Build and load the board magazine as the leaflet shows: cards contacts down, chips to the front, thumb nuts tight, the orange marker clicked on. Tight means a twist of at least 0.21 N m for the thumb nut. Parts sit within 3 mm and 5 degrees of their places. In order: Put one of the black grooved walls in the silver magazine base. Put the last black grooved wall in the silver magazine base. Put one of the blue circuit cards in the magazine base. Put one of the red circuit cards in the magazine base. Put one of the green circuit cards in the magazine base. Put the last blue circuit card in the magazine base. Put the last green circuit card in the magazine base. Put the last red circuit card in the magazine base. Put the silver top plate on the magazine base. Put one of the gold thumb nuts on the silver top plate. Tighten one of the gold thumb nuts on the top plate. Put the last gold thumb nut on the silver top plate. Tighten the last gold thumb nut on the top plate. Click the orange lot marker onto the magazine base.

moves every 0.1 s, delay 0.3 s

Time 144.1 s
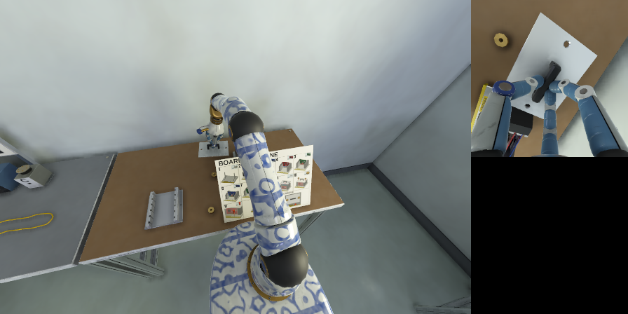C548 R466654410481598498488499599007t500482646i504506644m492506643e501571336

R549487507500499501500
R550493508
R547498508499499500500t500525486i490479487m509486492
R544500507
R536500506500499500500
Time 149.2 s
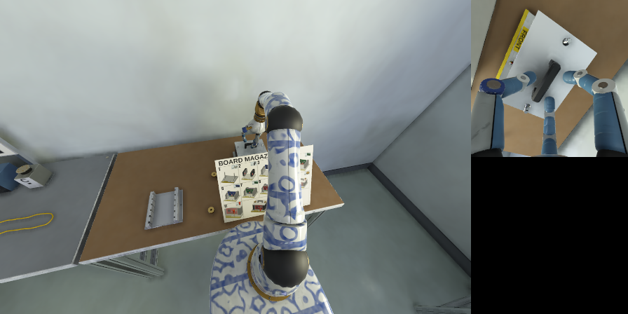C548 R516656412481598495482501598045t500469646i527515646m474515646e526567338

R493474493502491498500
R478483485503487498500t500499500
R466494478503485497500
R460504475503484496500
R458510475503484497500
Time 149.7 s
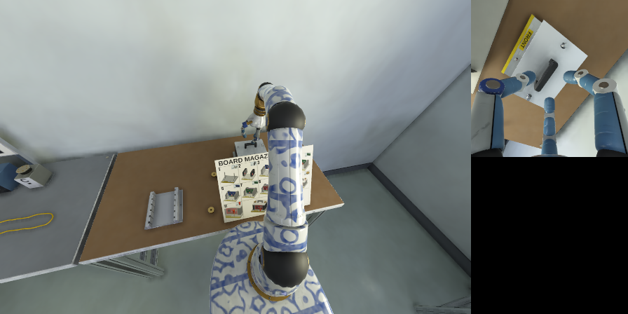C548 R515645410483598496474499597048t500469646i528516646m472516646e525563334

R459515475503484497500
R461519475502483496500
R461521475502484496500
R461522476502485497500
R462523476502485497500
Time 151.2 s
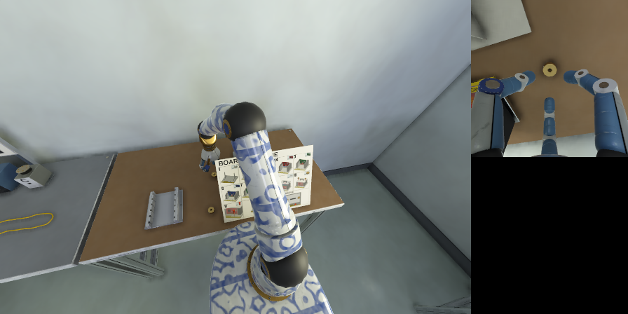C548 R465670379500600500416500555048t500468646i528516646m472516646e499557324

R500516500
R500524500
R500527500
R500523500
R500518500
R500510500
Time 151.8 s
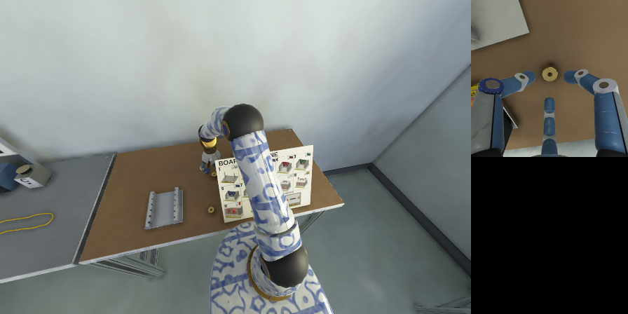C548 R465676379500600500416500554048t500468646i528516646m472516646e498560326

hold
hold
R500500499
R500500498t500503500i498499500m502499500
Rt500505500i496498500m504498500
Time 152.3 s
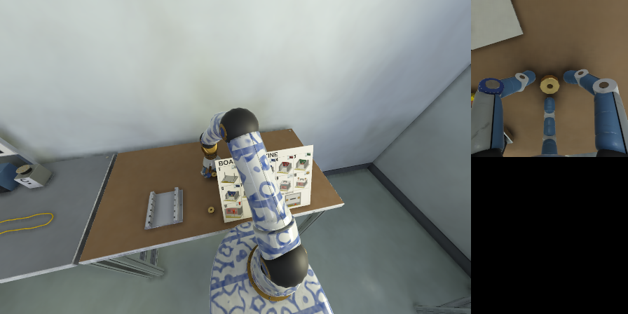C548 R465684379500600500416500554048t500468646i528516646m472516646e496564329

hold
Rt500505500i496498500m504498500
Rt500505500i496498500m504498500
R500500500t500505500i496498500m503498500
Rt500505500i496498500m503498500
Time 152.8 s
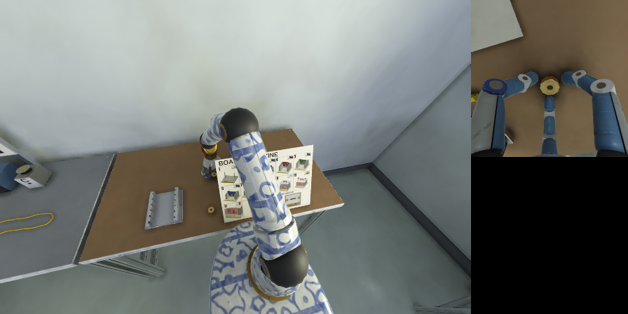C548 R465684379500600500416500554040t500473646i524514646m475514646e496564329

Rt500505500i496498500m503498500
Rt500505500i496497500m503498500
Rt500500501i496497500m504498500
Rt500503499i497498499m504498499
Rt500510495i489494494m511493494
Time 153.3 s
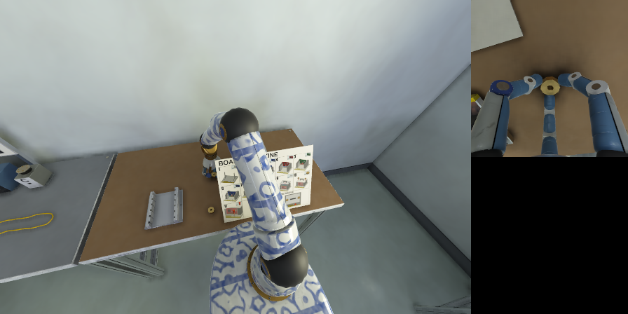C548 R465684379500600500416500554028t500480647i519511647m480512646e496564329

Rt500516492i482490490m518489490
Rt500516492i481489489m519489489
hold
hold
R500489500
R501478501
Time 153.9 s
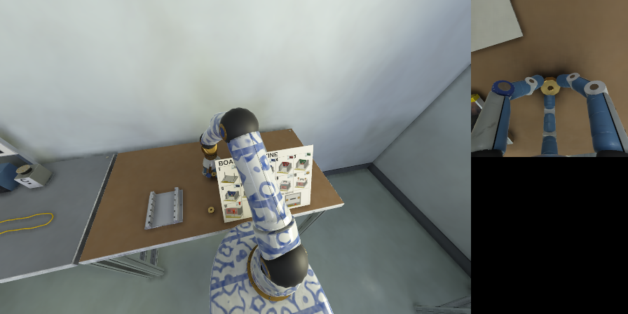C548 R465684379500600500416500554024t500482646i517510646m481511646e496564329

R506467504501498500500
R512463509500497500500
R522465517500495500500
R530470524500494500500
R534473528500493500500
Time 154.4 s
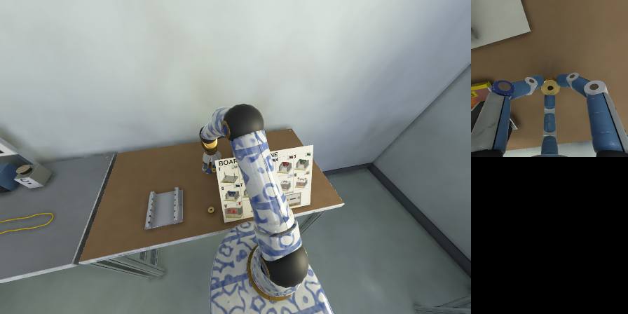C548 R467674380500600501415500553024t500482646i518510646m482511646e499560326

R535474529500493500500
R535475528500493500500
R534475527500493500500
R533477527500493500500
R532481526500494500500
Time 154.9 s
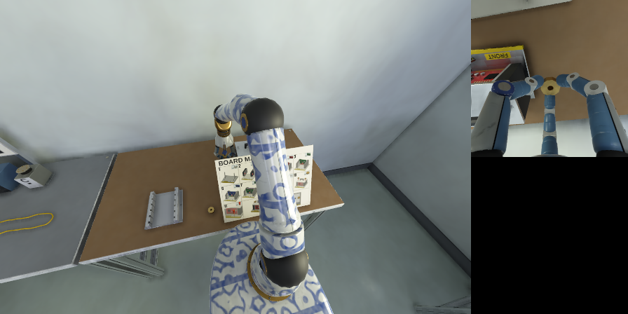C548 R483658393499600501410499543024t500482646i518510646m482511646e509556326

R526491521500496499500i481490489m518488490
R518500514500497499500
R509502507
hold
hold
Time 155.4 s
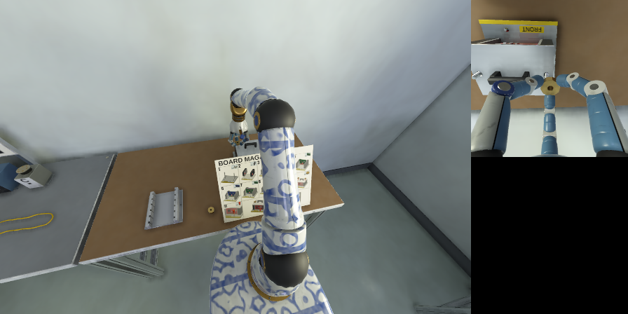C548 R499650406500600500406500533024t500482646i517510646m482511646e517559331

hold
hold
hold
R499507500500499500500
R498513499
R498514499
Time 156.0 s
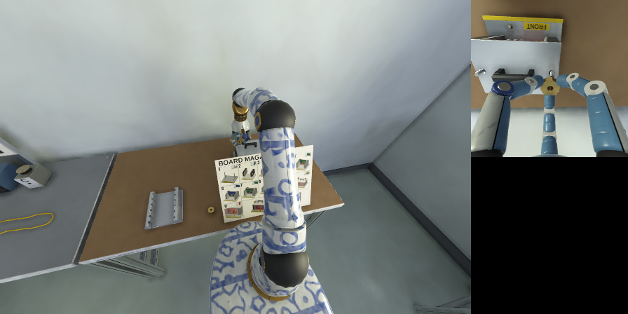C548 R500650407500600500405500532024t500482646i517510646m481511646e518560332

R499511500
R500506500
hold
R501500500
hold
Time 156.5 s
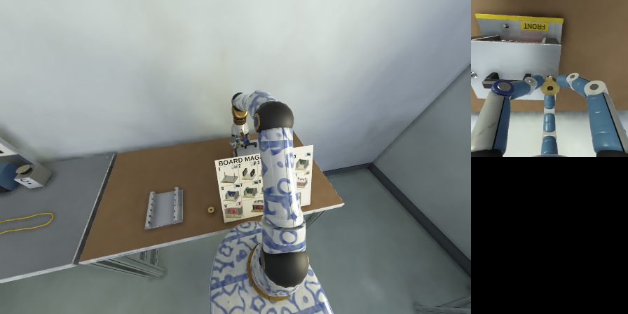C548 R499655407500600500405500532024t500482646i517510645m481511646e518562333

hold
hold
R501502500
R501504500
R500505500
R500504501500502500500
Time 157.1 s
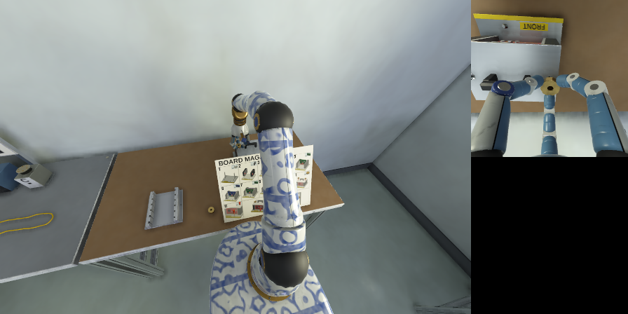C548 R500656407500600500405500532024t500482646i517510646m481511646e518562333

R500503501500512500500
R500501500500524500500
R499499500500538500500
R498500500500548500500i480491490m517487490
R498500500500554501500
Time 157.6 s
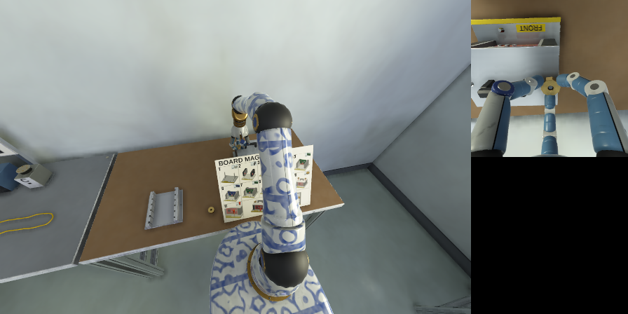C548 R500658407500600500409500543024t500482646i518510646m482511646e517563334

R498500501500551501500
R498500501500532500500e488501498
R499499501500512500500
hold
Ri482492490
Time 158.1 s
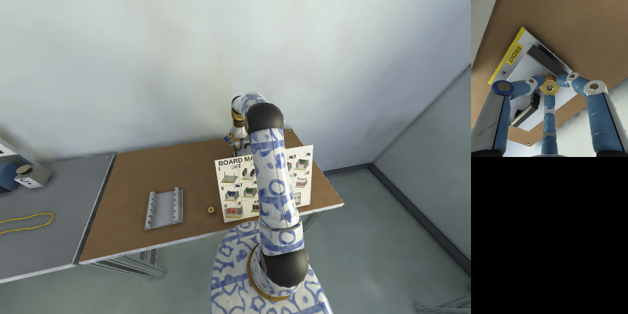C548 R499658407500600500472500596024t500481646i517510646m482510646e511562333

R499500501t500512495i486494493m514491493
Rt500504498i495498498m505497498
Rt500499500i501500500m499500500
Rt500499500i501501500m499501500
Rt500499500i501501500m499501500
Rt500499500i501501500m499501500
hold
Rt500500499
R500499500
